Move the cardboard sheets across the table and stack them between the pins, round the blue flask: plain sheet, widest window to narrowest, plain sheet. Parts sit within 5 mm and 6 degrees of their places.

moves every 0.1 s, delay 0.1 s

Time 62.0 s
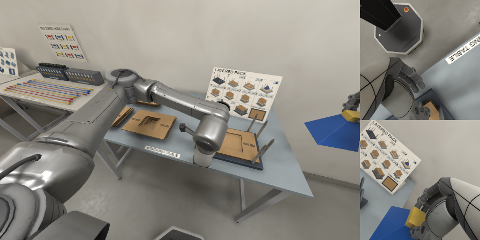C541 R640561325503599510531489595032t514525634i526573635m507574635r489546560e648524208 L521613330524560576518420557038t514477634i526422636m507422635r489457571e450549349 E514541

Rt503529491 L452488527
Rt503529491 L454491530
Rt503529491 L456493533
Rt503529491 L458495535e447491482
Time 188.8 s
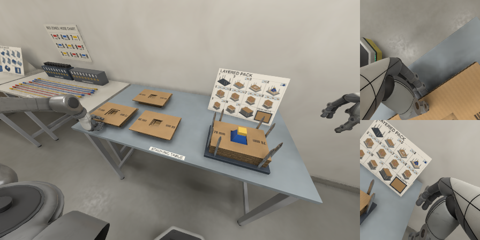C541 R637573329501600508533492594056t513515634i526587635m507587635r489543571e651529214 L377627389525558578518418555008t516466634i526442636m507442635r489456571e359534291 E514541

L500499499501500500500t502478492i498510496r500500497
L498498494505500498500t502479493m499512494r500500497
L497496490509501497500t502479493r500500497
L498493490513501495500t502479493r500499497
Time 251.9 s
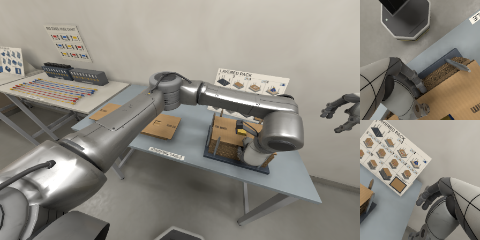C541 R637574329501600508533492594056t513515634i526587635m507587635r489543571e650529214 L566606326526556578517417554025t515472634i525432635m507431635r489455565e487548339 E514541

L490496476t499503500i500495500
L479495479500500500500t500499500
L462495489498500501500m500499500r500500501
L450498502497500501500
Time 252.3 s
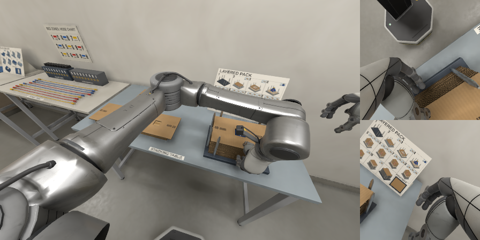C541 R637574329501600508533492594056t513515634i526587635m507587635r489543571e650529214 L561605319526557578518418555039t514478634i525422635m507423636r489456571e487548339 E514541

L446503511
L446508516e451502515
L447510518
L449510519499499501500
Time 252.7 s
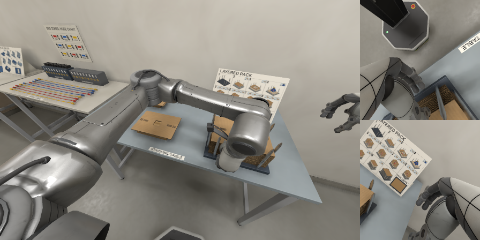C541 R637574329501600508533492594056t513515634i526587635m507587635r489543571e651529214 L540606322526559576518420556038t514477634i525422636m507422635r489456571e469548346 E514541

L449510522
L450509526
L452508529
L455506532
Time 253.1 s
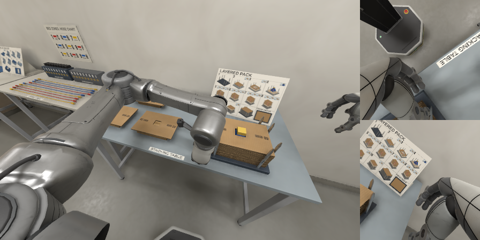C541 R637574329501600508533492594056t513515634i526587635m507587635r489543571e650529214 L519610331526560576519420557038t514477634i525422636m507422635r489456571e444550349 E514541

L458504536e443497491
L461503539e446494487
Re501504503 L463502541e451494485
L465501542
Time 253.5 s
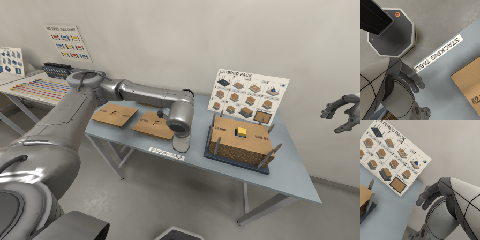C541 R637573329501600508533492594056t513515634i526587635m507587635r489543571e651529214 L502613347525560576519420557038t514477634i525422636m507422635r489456571e419548345 E514541

L466500543
L465502543
L465500543
L465500543
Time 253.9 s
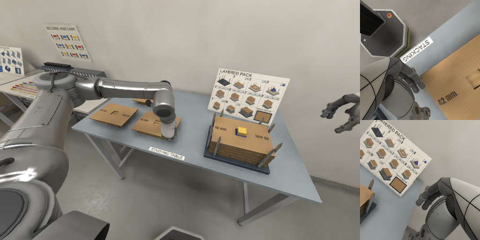C541 R637574329501600508533492594056t513515634i526587635m507587635r489543571e651529214 L488614365525561575519421558038t514477634i525422636m507422635r489456571e401547338 E514541

L465501542
L466501542
L466501542
L466501543e490499493
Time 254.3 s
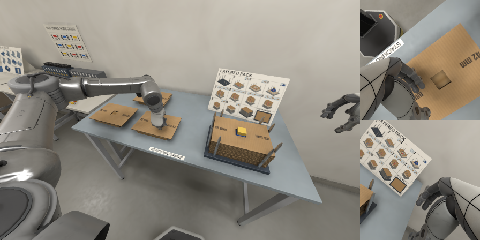C541 R637574329501600508533492594056t513515634i526587635m507587635r489543571e651529214 L473614384525561575519421558038t514477634i525422636m507422635r489456571e392547333 E514541

L466501543
L466500543
L466500542
L466501542
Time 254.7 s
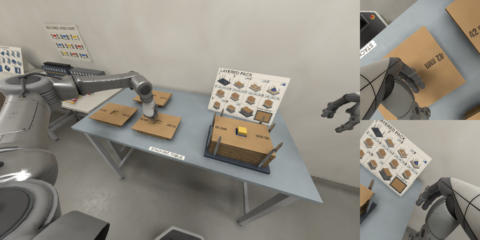C541 R637573329501600508533492594056t513515634i526587635m507587635r489543571e651529214 L459614403525561575519421558038t514477634i525422636m507422635r489456571e388547330 E514541

L467502543
L468503544
L469503544
L472503540
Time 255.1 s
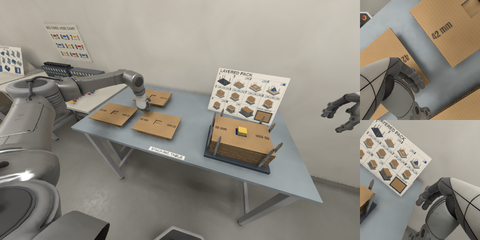C541 R637573329501600508533492594056t513515634i526587635m507587635r489543571e651529214 L445615422525561575519421558038t514477634i525422636m507422635r489456571e391551332 E514541

L476503535
L484502524
L494500510
L500499501
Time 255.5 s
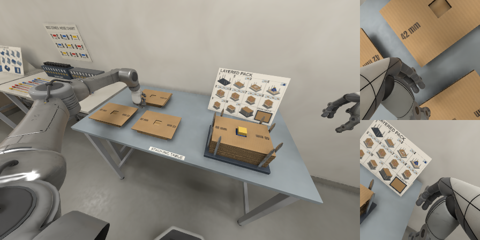C541 R637573329501600508533492594056t513515634i526587635m507587635r489543571e651528213 L434617437526561575519421558038t514477634i525422636m507422635r489456571e398555336 E514541

hold
hold
L503510505t500497500i500504500m500504500
L505521511501500500500t501496500i500505500m500505500
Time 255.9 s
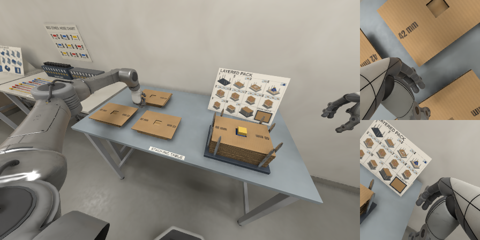C541 R637573329501600508533492594056t513515634i526587635m507587635r489543571e651528214 L434617438525560576519420557038t514477634i525422636m507422635r489456571e398555336 E514541

L506524512t501496500i500505500m500505500
L506520510501499500500t501496500i500505500m500505500
L504514508i500505500m500505500
L502508506t501497500i500506500m500505500
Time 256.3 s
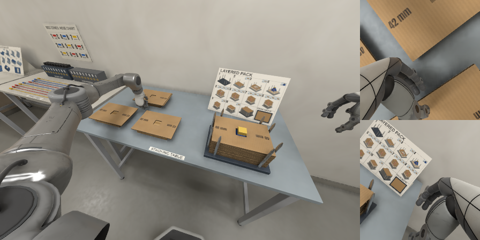C541 R637573329501600508533492594056t513515634i526587635m507587635r489543571e651529213 L436626443525560576519420557027t515472634i525428636m507428636r489456571e405561339 E514541

L501503503t501497500i500506500m500506500
Lt501496501i500506500m500506500
Li500506500m500506500
Lt501495500i500506500m500506500
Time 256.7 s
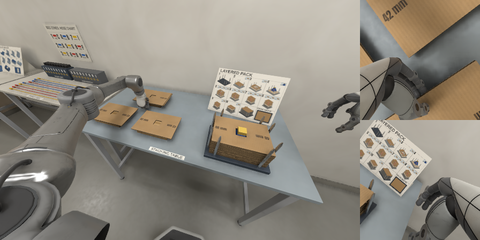C541 R637573329501600508533492594056t513515634i526587635m507587635r489543571e651528213 L437628445525560576518420557016t515468634i525436636m507436636r489456571e408563340 E514541

Li500506500m500506500
Lt500499499i500506499m500506499
Lt501490497i499505498m499504497r500500499
Lt502480494i498507497m499506496r500500497
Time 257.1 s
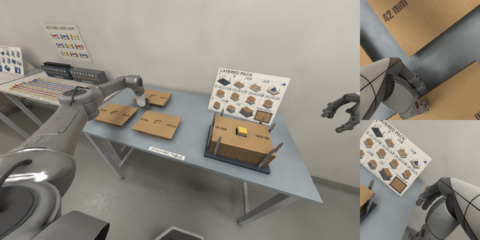C541 R637573329501600508533492594056t513515634i526587635m507587635r489543571e651528213 L437628445524559577518420557009t516467635i526442636m507442636r489456571e408563341 E514541

Lt503473491i498509496m499508495
Lt502476492i498510495r500500497
Lt502477492i497512495m499511495r500500497
Lt502477492m499511494r500500497
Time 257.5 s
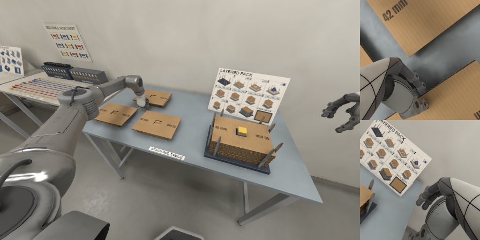C541 R637573329501600508533492594056t513515634i526587635m507587635r489543571e651528213 L437628445525559577518419556005t516463634i526442636m507442635r489456568e408563340 E514541

Lt502477492r500500497
Lt502477492r500499497
Lt502477492r500499497
Lt502477492r500499497
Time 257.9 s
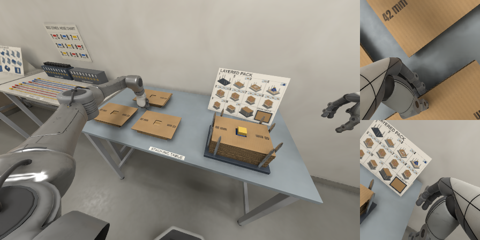C541 R637573329501600508533492594056t513515634i526587635m507587635r489543571e651528214 L437628445525559577518419556005t516463634i525442636m506442635r489456564e408563340 E514541

L499500499t502477492r500499498
Lt501477492
Lt501477492r499499499
Lt501477491
L498498496502500499500t501477491
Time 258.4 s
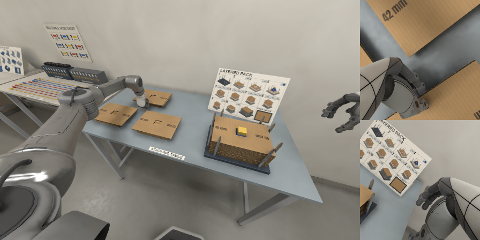C541 R637573329501600508533492594056t513515634i526587635m507587635r489543571e651529214 L437628445525559577518419556005t516463634i525442636m506442635r489454560e408563341 E514541

L496496491506500498500t501477492
L496489490511500496500t501478492
L498480494515500495500t501478492
L499474499518500494500t500478491m500510495
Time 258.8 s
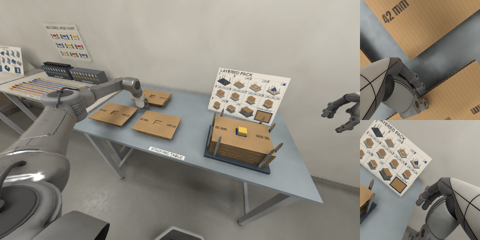C541 R637573329501600508533492594056t513515634i526587635m507587635r489543571e651528213 L436625443526548583515413546003t516463634i525443635m506443634r488454560e399562336 E514541

L500472500519500493500t500477491m500508496
L501466502517501494500t500477491i499509496m500507497
L502455504515501495500t500477491
L505454494511500496500t500477491m500506498
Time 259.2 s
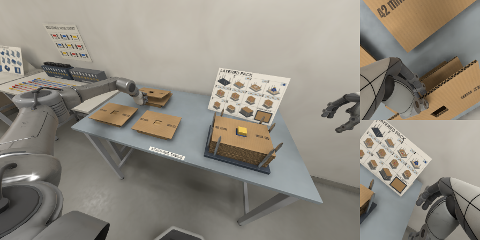C541 R637573329501600508533492594056t513515634i526587635m507587635r489543571e651529214 L437611444530524593508403522002t516463634i525445634m506445633r488454560e388559330 E514541

L510461476508500497500t500477491i498507497
L515473460t500477491
L517483450t500477491
L517490446t500477491e484480483
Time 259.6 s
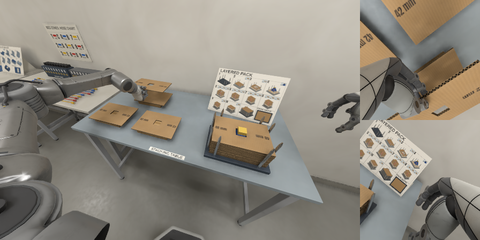C541 R637573329501600508533492594056t513515634i526587635m507587635r489543571e651529214 L441596433530513594504401513002t516463634i526445634m507444634r488454560e380550324 E514541

L518492446t500477491
L518492445t500477491
L518493445t500477491
L519493445t500477491
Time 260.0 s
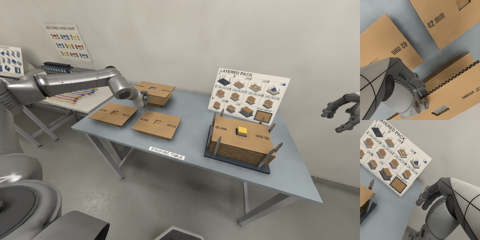C541 R637573329501600508533492594056t513515634i526587635m507587635r489543571e651529214 L449593410530513594504401512002t516463634i526445634m507444634r488454560e373542316 E514541

L521492446500501500500t500477491
L524493448t499477491m499506497
L528493451500500500500t499477491
L533493454501500500500t499477491e514500517
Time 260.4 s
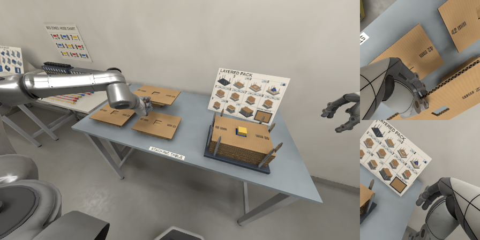C541 R637573329501600508533492594056t513515634i526587635m507587635r489543571e651529214 L458590388531513594504401512002t516463634i526445634m507444634r488454560e371539312 E514541

L537493457t499477491e521503525
L541493460502500499500t499477491m500505498e532508533
L544494463t499477491e541512539
L546494465502499500500t499476491e551513544
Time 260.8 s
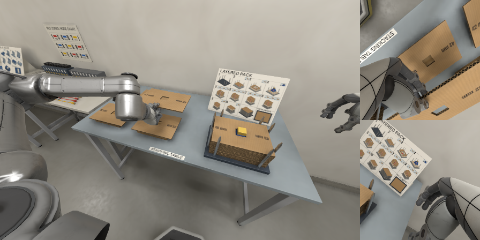C541 R637574329501600508533492594056t513515634i526587635m507587635r489543571e651529214 L474588370531510594503400509002t516463634i526445634m507444634r488454560e379541321 E514541

L548495467502500500500t499477491e562514544
L550495469503500499500t499477491e569513541
L550496470t499477491e576513536
L551498471t499477491e578508529
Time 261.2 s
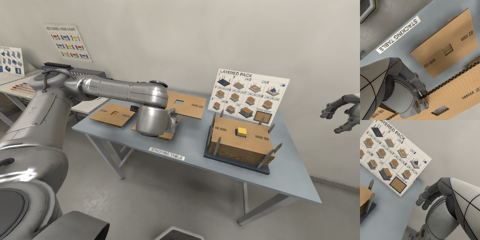C541 R637574329501600508533492594056t513515634i526587635m507587635r489543571e651529214 L495586357531507595502400506002t516463634i526445634m507444634r488454560e402546339 E514541

L552499474501500500500t499476491e581492521
L552500477t499476491e580476512
L552500478t499476491e578466503
L552501479t499477491e575466495
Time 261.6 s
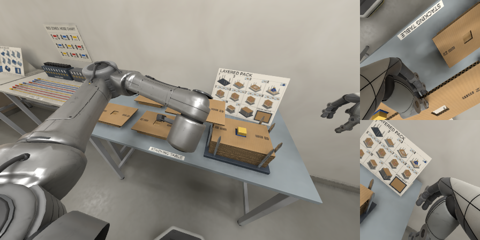C541 R637574329501600508533492594056t513515634i526587635m507587635r489543571e651529214 L517585346531506595503400505002t516462634i526445634m507444634r488454560e436543348 E514541

L552501479500500500500t499477491e569478491
L552501479t499477491e565483486
L552501480500501499500t499477491e559489483
L552500480t499477491e554498482
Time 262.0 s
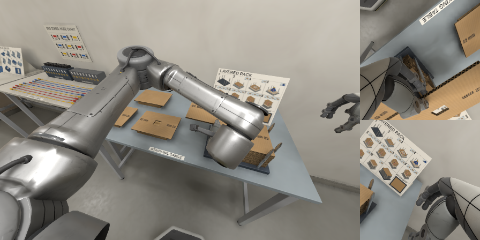C541 R637574329501600508533492594056t513515634i526587635m507587635r489543571e650529214 L540586338530505595503400505002t516462634i526445634m507444634r488454560e467532344 E514541

L551501479t499477491m499505498e551503480
L548501480500501500500t499477491e548494476
L542501483t499477491e540494477
L529499488t498477491e526498484
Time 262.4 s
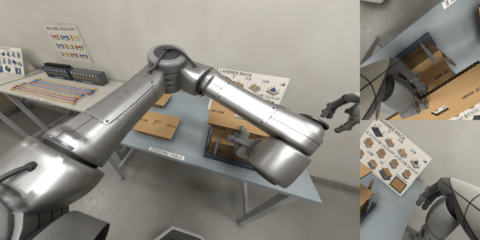C541 R637574329501600508533492594056t513515634i526587635m507587635r489543571e650529214 L561587330530505595503400504002t516462634i526445634m507444634r488454560e490530335 E514541

L512499494t498477491
Lt498477491
Lt498477490
Lt498477490
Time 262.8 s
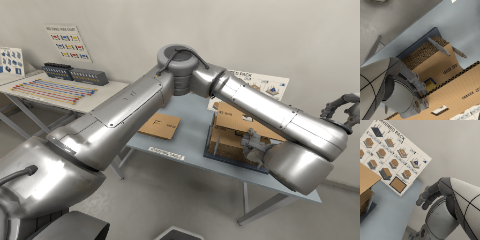C541 R636574329501600508533492594056t513515634i526587635m507587635r489543571e650529214 L567588328531505595502400504002t516462634i526445634m507444634r488454560e497529331 E514541

Lt498477491
L499500499t498477491
L498504500497501498500t498477491
L498509501494501496500t498477491
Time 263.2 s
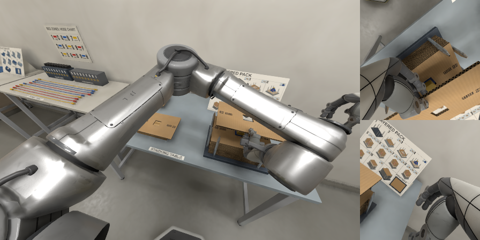C541 R637574329501600508533492594056t513515634i526587635m507587635r489543571e650529214 L567588328531505595502400505002t516462634i526445634m507444634r488454560e496529331 E514541

L498513502494501498500t498477491
L498517500496501500500t498477491
L499518499t498477491
L500518499498500500500t498477491
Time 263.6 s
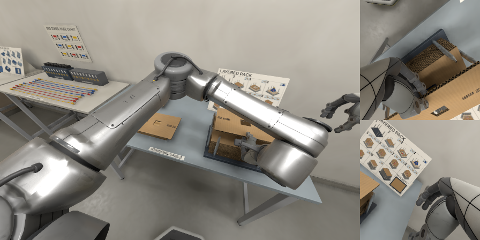C541 R637574329501600508533492594056t513515634i526587635m507587635r489543571e651529214 L567595328533512594500401513002t516462634i526445634m507444634r488454560e494534334 E514541

L499518499497500501500t498477491
L498516500497500501500t498476491
L498510500t497476491m500505498
Lt497476491
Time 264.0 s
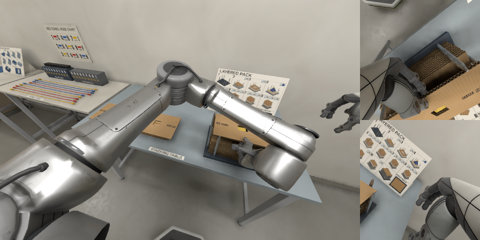C541 R637574329501600508533492594056t513515634i526587635m507587635r489543571e650529214 L567602328532516593501401516002t516462634i526445634m507444634r488454560e494539334 E514541

Lt497477490
Lt497477490
Lt497477490
Lt497477491
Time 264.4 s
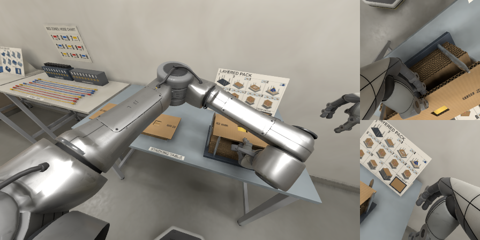C541 R637574329501600508533492594056t513515634i526587635m507587635r489543571e650529214 L567603328532516593501401516002t517462634i526445634m507443634r488454560e494540335 E514541

Lt497477491
L498499500t497477491
L498499500500500500500t497477491
L498499499t497477491
Lt497477491
Lt497477491
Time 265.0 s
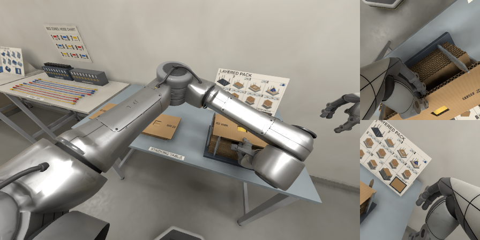C541 R637574329501600508533492594056t513515634i526587635m507587635r489543571e650529214 L567603328532516593501401516002t517462634i526445634m507443634r488454560e494540335 E514541

L499498499497500501500t498488496i499504498m500503499
L499498500491500503500t500499500i500501500m500501500
L499497501488500505500t500501500i500499500m500499500
L498497500487500506500
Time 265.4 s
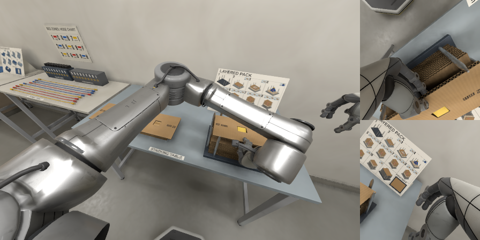C541 R637574329501600508533492594056t513515634i526587635m507587635r489543571e650529214 L567603328532525592504403525004t516464634i526444635m508443635r488454560e492540336 E514541

L498498498486500506500i500499500m500499500
L498499498486500506500t500500499i500499500m500498500
L498501499486500506500t499504500i500495500m500494500r500500501
L499501499486500506500t499508500i500488500m500489500r500502505
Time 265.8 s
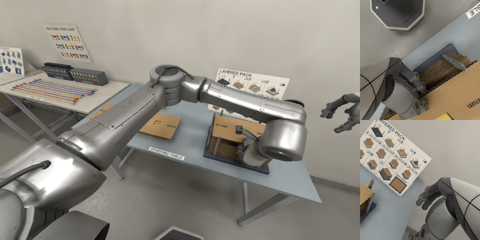C541 R637574329501600508533492594056t513515634i526587635m507587635r489543571e650529214 L566603328528546584513411544007t516465634i526442635m507441635r488454560e489542338 E514541

L498500496490500504500t498510500i499484500m500487500r501501506
L496499490495500502500t498510500i499486501m499488501r501501506
L493498483t499506500i500491501m499492501r500501506
L490497477t500502500
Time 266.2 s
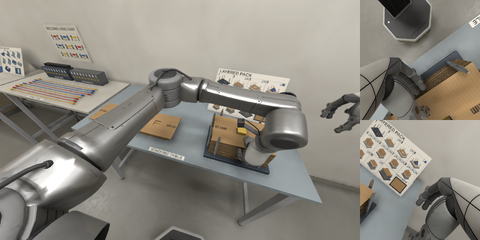C541 R637574329501600508533492594056t513515634i526587635m507587635r489543571e650529214 L565604325526557578518418555035t514476634i525424635m507425635r489456567e488545338 E514541

L480496479499500501500t500499500m500498500r500501503
L465495489496500502500
L453498501494500502500
L448504511
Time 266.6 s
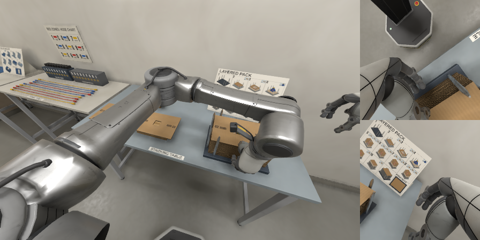C541 R637574329501600508533492594056t513515634i526587635m507587635r489543571e650529215 L554603318525560576519420557038t514476634i526422636m507422635r489457571e484545340 E514541

L448510516
L450513518
L451514518499499501500
L451514518
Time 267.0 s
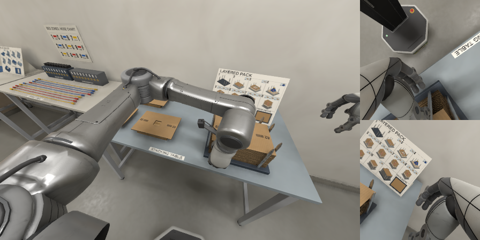C541 R637574329501600508533492594056t513515634i526587635m507587635r489543571e651529214 L534607325526562574520422559038t514476634i526422636m507422635r489457571e464547347 E514541

L450512519e443502504
L450511519
L450510519
L451509520
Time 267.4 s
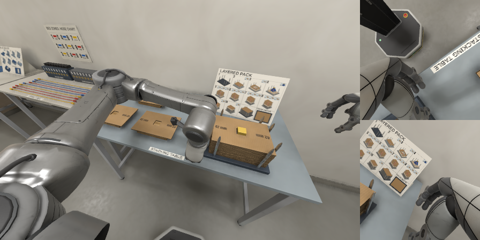C541 R637574329501600508533492594056t513515634i526587635m507587635r489543571e651529214 L513613333525563574520422559038t514476634i526422636m507422635r489457571e440549349 E514541

L451507520
L451506520
L450505521e440494479
L450504521e442492475
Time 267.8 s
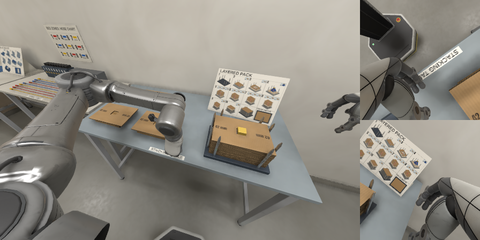C541 R637574329501600508533492594056t513515634i526587635m507587635r489543571e651529214 L493616342525563574520422560038t514476634i526422636m507422635r489457571e414549344 E514541

L451503521e446491472
L451502522e449491469
L451502522e453489467
L451503521
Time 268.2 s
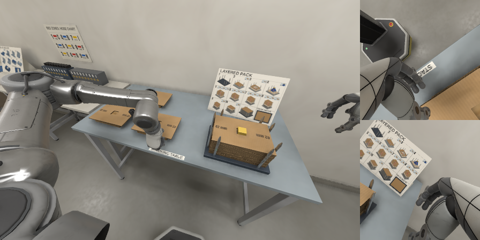C541 R637574329501600508533492594056t513515634i526587635m507587635r489543571e651529214 L472617352525563574520422560038t514476634i526422636m507422635r489457571e390545332 E514541

L455503519
L461502517
L473501512
L487500505
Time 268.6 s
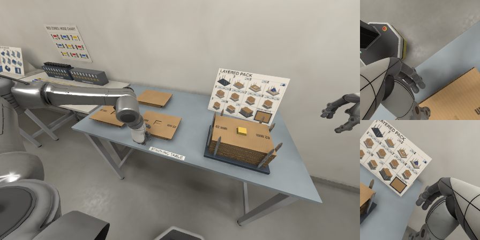C541 R637574329501600508533492594056t513515634i526587635m507587635r489543571e651529214 L455619360525563574520422560038t514476634i526422636m507422635r489457571e375541318 E514541

hold
hold
hold
hold
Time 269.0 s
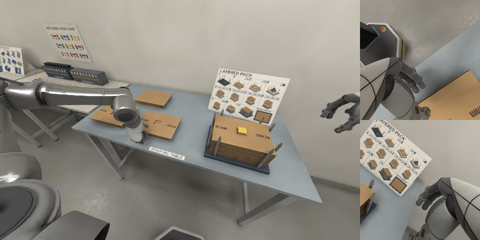C541 R637574329501600508533492594056t513515634i526587635m507587635r489543571e651529214 L453619361524563574520422560038t514476634i526422636m507422635r489457571e373541316 E514541

hold
L500500498
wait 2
L500499499
hold
L500501500t500498500i500503500m500502500
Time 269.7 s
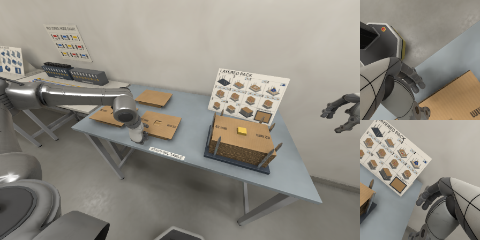C541 R637574329501600508533492594056t513515634i526587635m507587635r489543571e651529214 L453619360524563574520422560038t514476634i526422636m507422635r489457571e373541316 E514541

L503511505t501495500i500506500m500505500
L506521510i500506500m500505500
L507523512t501496500i500506500m500505500
L506520511t501497500i500506500m500505500
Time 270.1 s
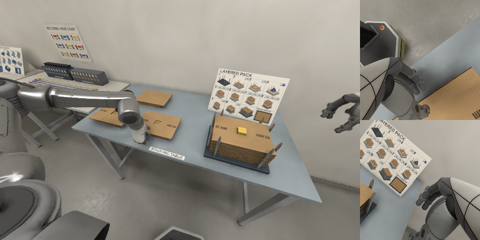C541 R637574329501600508533492594056t513515634i526587635m507587635r489543571e651529214 L455625364524563574520422560028t515472634i526428636m507427635r489457571e375544319 E514541

L504514508t501497500i500506500m500505500
L502508506t501497501i500506500m500505500
L501503503t501497501i500507500m500505500e504501504
Lt501496500i500507500m500505500e502499502
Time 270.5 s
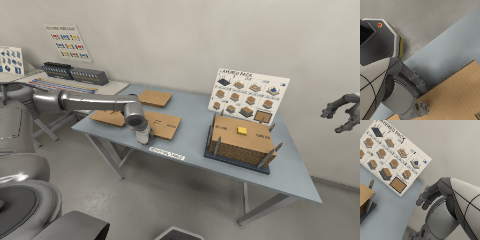C541 R637574329501600508533492594056t513515634i526587635m507587635r489543571e651529214 L457631367524563574520422560017t515468635i526436636m507434636r489457571e378549322 E514541

Lt501494500i500507500m500505500
Lt500498499i499502499m500505499
Lm500506500
Lm500503500
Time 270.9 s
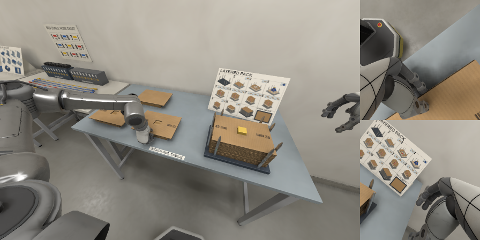C541 R637573329501600508533492594056t513515634i526587635m507587635r489543571e651529214 L457630367524563574520422560010t516466635i526440636m507439635r489457571e379548322 E514541

Lt501489498i499508498m500503498r500500499
Lt501489498r500499498
Lt501490498m500503498r500500497
Lt501490497i498508497m499504498r500500497
